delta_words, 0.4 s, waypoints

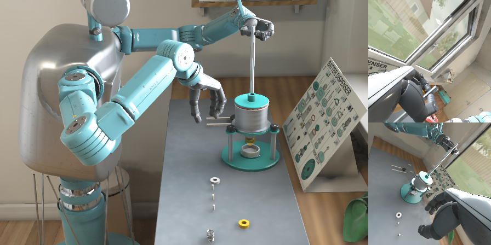R 41 592 1228, 0 100 0, 79 0 62, 37, tips 15 21 124, 23 73 126, 7 73 125. L 182 444 1439, -45 2 -89, -89 -3 45, 1, tips 17 -34 106, 19 -56 108, 7 -45 63. Base. Camera 865, -1 45 89, 100 3 0

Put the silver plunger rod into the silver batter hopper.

R right 0t500500500i500500500m500500500 L right 3 up 1 away 5 close 1t501497498i501504498m500500500 B500500500
